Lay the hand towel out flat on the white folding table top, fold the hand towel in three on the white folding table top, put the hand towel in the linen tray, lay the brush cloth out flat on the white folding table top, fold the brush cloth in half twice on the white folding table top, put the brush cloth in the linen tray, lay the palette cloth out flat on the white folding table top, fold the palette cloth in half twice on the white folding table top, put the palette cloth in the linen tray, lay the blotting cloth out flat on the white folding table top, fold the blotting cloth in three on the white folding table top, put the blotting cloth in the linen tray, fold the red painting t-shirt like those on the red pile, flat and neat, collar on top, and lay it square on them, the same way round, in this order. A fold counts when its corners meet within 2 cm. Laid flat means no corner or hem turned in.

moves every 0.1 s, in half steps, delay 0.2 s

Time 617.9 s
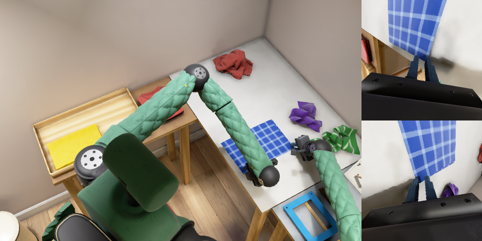C555 R621900485471579554464438570016e633833331 L562899455472579555536561430016e503796507

hold
R499494498
hold
L498496499
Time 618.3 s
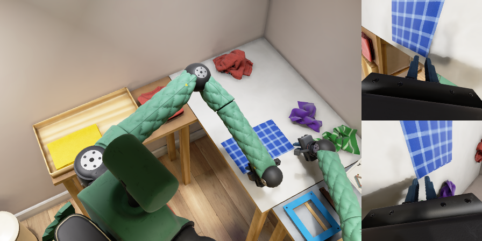C555 R622895483471579555464438570016e634830328 L564895452472579554536561430016e504794506

hold
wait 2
L496496501
hold
hold
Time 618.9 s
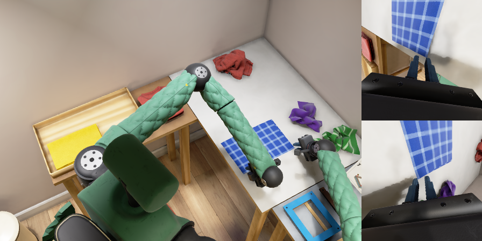C555 R623895483471579554464438570016e634830328 L564894452472579554536561430016e504794506

hold
R497484490492508500506 L497486509495490491506
R497472482482516501512 L498476521492480481512
R496464480477520501500 L498468530491474478500
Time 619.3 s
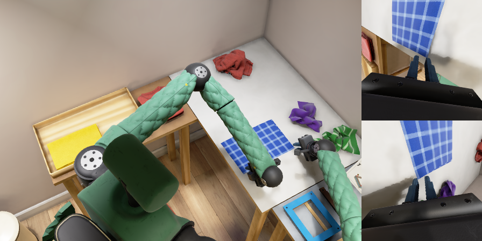C555 R623895483471579554464439571016e634830328 L564894452472579554537561430016e504794506

R494466481477520501506 L498470530489474478506
R498466480477520501500 L500468527489474478500
R496468480478520503505 L501468525492474480505
R494468481478520503500e503470524 L502470527492474480500
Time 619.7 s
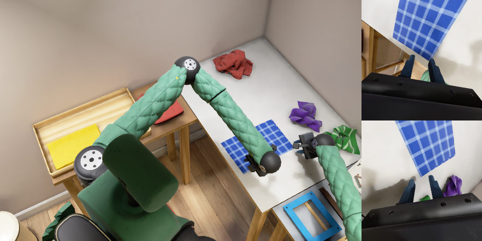C555 R622888479478587545476451584035e636823328 L564888459476587543558548435034e494793514

R492474481479520500500 L500474529492476480500
R485480486482526501500 L498482534492474481500
R476490490486530502503 L498490536493470485503
R472494492488532502500 L499496540493470490500
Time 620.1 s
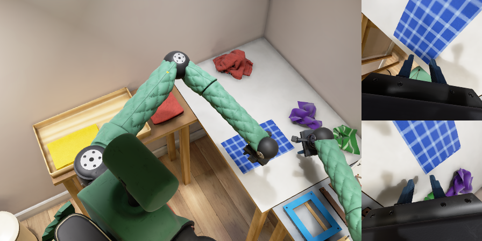C555 R622883475483592534490464593040e637815330 L565883464482593534576535445039e483792521

R470498490488532502500 L499498540493470492500
R466500491488532502500 L499498540495470491500
R467498493490532501500e498494530 L498498542495470491500
R467498493490532501500 L498500542495470489500
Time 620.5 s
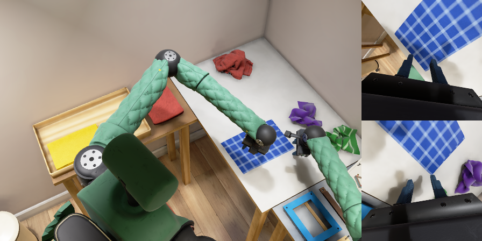C555 R616883473489595529514473595043e637813331 L565882473483595525589526462042e474794526

R469498493488532502503 L498500542495470489503
R467500493488532502500 L498500542495470491500
R469500493488532502504 L500500542495470491504
R469500493488532502500 L499500540495470489500
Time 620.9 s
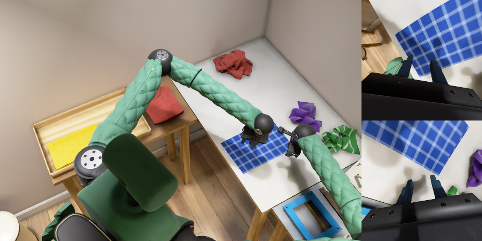C555 R610883472494597523537480591043e637812335 L565883482485597518597518483043e467797530

R469498493490532501500 L499500540495470489500e472514511
R467498493489532499500 L498500540495470489500
R467498493488532502500e494500537 L499498544495470491500
R465498496488532502505 L498498542495470491505
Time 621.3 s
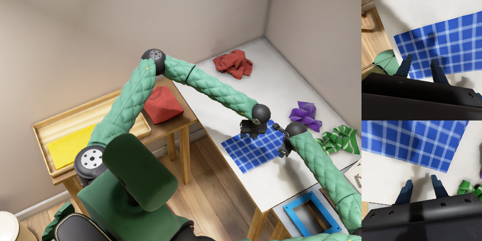C555 R604884470498599517558488581047e636812339 L566883491489599511599511504046e459799532

R465500494488532502503 L499498544495470489503
R467502493488532502500 L500500542495470489500
R469498493488534502500 L501500544495470489500
R469498493490532501500 L500500542495470491500
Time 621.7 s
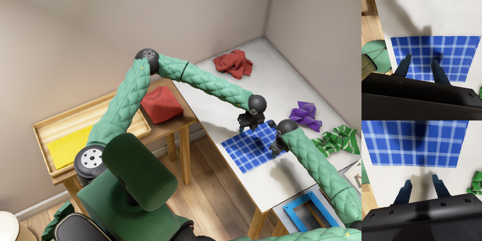C555 R597885469500600508575495566049e636811344 L566884500494600505597505526049e452801535

R469500495490530501500 L499500538495472491500
R480500496494520500500 L499498525496482495500
hold
hold
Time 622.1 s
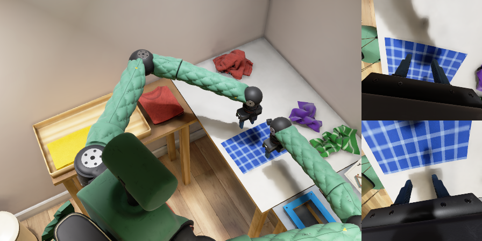C555 R591885468500600501588500547050e635812349 L566884509500600500589500545049e446804536

hold
R498496499
hold
hold
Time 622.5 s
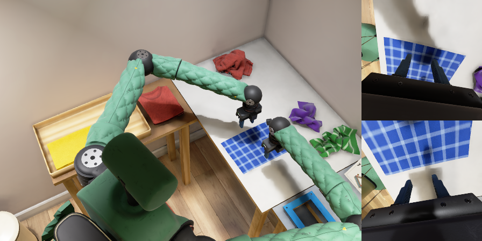C555 R591885468500600500589500546050e634812350 L566884509500600500589500546049e445804537

L499498498
L499498498
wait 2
R497524509e493514525 L507526502
R493552519 L516554504
R492564521 L518566505
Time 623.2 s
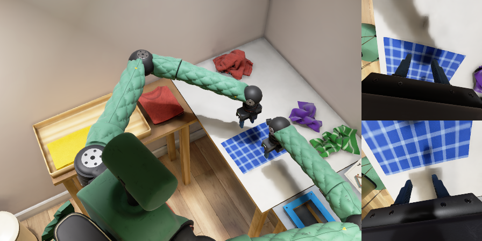C555 R591885468500600500589500546050e634812350 L567884509500600500589500546049e445804536

R496558520500500500500 L514554506
R495550512 L507546502501500498500
R497540505e491524519 L501538498
R496520501 L498520499
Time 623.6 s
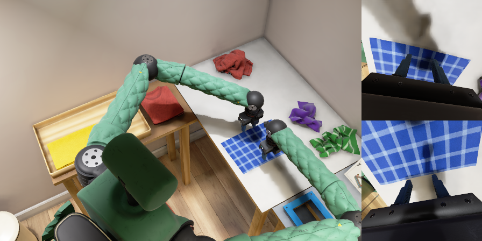C555 R590897472500600500589500546050e633818355 L570897511499600500589501546049e450811535

R498504499 L498506499
R498498499
hold
hold
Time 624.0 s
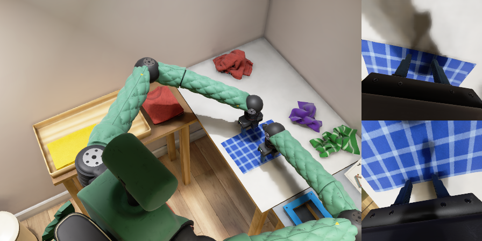C555 R590903473500600500589500546050e632820357 L571902511501600500589499546049e450814534

hold
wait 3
R500502500 L498502499
R500508500 L498508499
R500512500 L498512499
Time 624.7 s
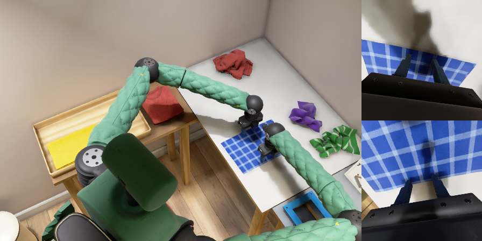C555 R590903473500600500589500546050e632820357 L571902511501600500589499546049e450814534

R500510500 L498510499
R500504500 L498504499
hold
hold
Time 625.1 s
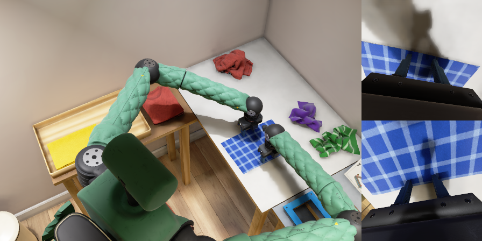C555 R590906474500600500589500546050e632821357 L570905511500600500589500546049e450815534

R498498499
R498500499 L498500501
R499502498 L498504501
R499504498 L499504498
L499504498
